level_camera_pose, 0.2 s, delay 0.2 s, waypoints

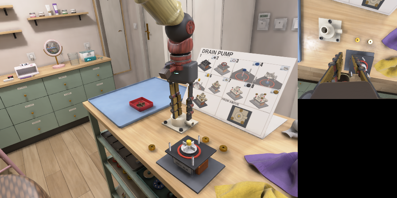R 83 331 577, 0 100 0, 76 0 -65, 33. Camera 466, -4 42 91, 99 11 0
R521583394500600500576500435033

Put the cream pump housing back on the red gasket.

R520584420501600501568500427046
